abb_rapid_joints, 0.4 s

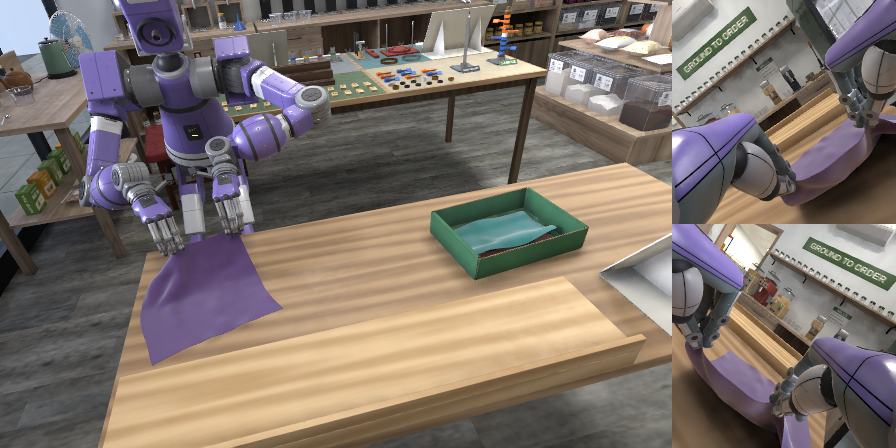R joints 62 19 -34 107 16 -58 20, 615 -20 96, 43 19 -88, 81 36 47, 0, tips 15 42 126, 24 50 126, 4 47 125, -13 47 121. L joints 107 43 -98 119 6 -79 96, 584 105 98, 48 2 -88, -88 -5 -48, 0, tips 14 -40 125, 20 -50 125, 4 -47 126, -13 -47 122. Torso joints 376. Base. Camera 1449 221 658, -81 14 -57, 22 97 -7
T_ROB_R: MoveAbsJ [62.1,18.9,-34.2,106.7,16.1,-58.2,20.2], vmax, fine, tool0;
T_ROB_R: g_MoveTo 0.0;
T_ROB_R: Set_thumb [15.3,41.6,125.9];
T_ROB_R: Set_index [24.2,50.3,125.8];
T_ROB_R: Set_middle [4.1,47.1,125.3];
T_ROB_R: Set_ring [-12.9,47.1,121.5];
T_ROB_L: MoveAbsJ [107.0,42.6,-98.2,119.3,5.8,-78.7,96.2], vmax, fine, tool0;
T_ROB_L: g_MoveTo 0.0;
T_ROB_L: Set_thumb [14.0,-40.3,125.0];
T_ROB_L: Set_index [20.5,-49.7,125.4];
T_ROB_L: Set_middle [3.8,-47.1,125.5];
T_ROB_L: Set_ring [-12.7,-47.2,121.8];
Set_torso [376.2];
Set_base [0.0,0.0,0.0];

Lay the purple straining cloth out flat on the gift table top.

T_ROB_R: MoveAbsJ [59.6,18.4,-37.3,106.3,17.2,-56.0,18.4], vmax, fine, tool0;
T_ROB_R: Set_thumb [17.0,64.9,117.6];
T_ROB_R: Set_index [19.8,36.7,120.0];
T_ROB_R: Set_middle [5.0,41.0,122.5];
T_ROB_L: MoveAbsJ [101.7,44.4,-98.9,123.8,3.2,-86.2,99.7], vmax, fine, tool0;
T_ROB_L: Set_thumb [16.9,-60.5,117.1];
T_ROB_L: Set_index [19.3,-37.1,120.3];
T_ROB_L: Set_middle [4.5,-41.7,122.6];
Set_torso [378.8];
Set_base [-0.1,-0.1,0.0];
